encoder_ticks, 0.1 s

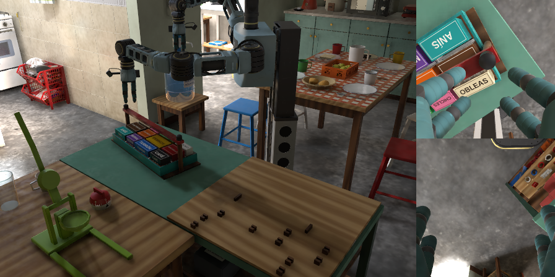R joints -14 129 29 119 -52 82 131, 385 -262 304, 0 0 -100, 0 100 0, 112, tips 19 -66 131, 19 66 131, -19 66 131, -19 -66 131. L joints 88 17 -80 60 -99 97 -40, 591 115 188, 2 2 -100, 15 -99 -2, 43, tips 19 31 131, 19 -29 131, -19 -25 130, -19 25 130. Torso joints 733. Base. Camera 250 1709 779, 0 -89 -45, -100 1 -2
1893,3510,2384,3399,1459,2978,3534,112,19,-66,131,19,66,131,-19,66,131,-19,-66,131,3045,2246,1142,2733,922,3151,1598,43,19,31,131,19,-29,131,-19,-25,130,-19,25,130,733,0,0,2048

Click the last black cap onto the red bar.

1894,3511,2384,3399,1460,2978,3535,112,19,-66,131,19,66,131,-19,66,131,-19,-66,131,3070,2311,1166,2859,953,3206,1660,44,19,30,131,19,-29,131,-19,-29,131,-19,30,131,733,0,0,2048
